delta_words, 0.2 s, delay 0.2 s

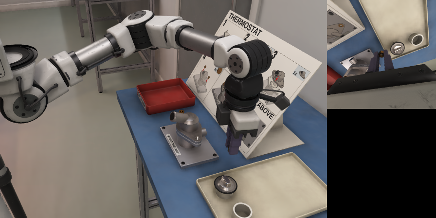R 163 469 504, 0 100 0, 12 0 -99, 14. Camera 568, 0 58 81, 100 0 0

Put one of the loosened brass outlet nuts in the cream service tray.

R right 9 down 13 near 7 cw 12 close 10
